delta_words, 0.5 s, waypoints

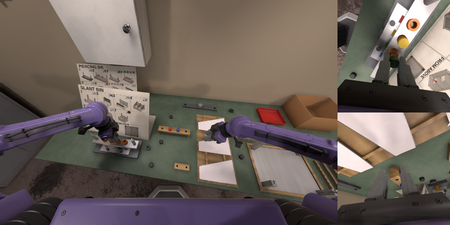R 210 581 287, -42 88 22, -47 0 -88, 30. L -282 552 265, 0 100 0, -21 0 98, 20. Base. Head 0 52. Camera 675, 0 79 62, 100 0 0

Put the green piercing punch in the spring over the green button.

R near 1 tipaway 0 L down 22 cw 1 close 19 B500500500 E502500
